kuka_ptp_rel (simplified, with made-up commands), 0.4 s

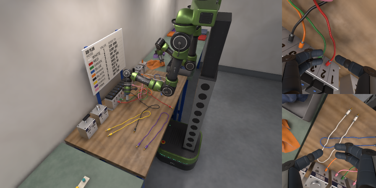R joints -5 -10 136 -40 -106 -142, 360 -277 201, -15 -10 -98, -58 82 1, 26, tips 0 -22 129, 12 21 130, -12 21 130. L joints 2 2 104 -32 -112 -69, 481 277 83, 21 -8 -97, -50 85 -18, 27, tips 0 22 129, 12 -21 130, -12 -21 130. Torso joints 707. Base. Camera -95 1185 969, 34 -71 -62, -91 -41 -3

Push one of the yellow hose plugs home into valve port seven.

L: PTP_REL {A1 13.71, A2 5.74, A3 -7.15, A4 -2.68, A5 -0.26, A6 -3.03}
L: GRIP(26.4)
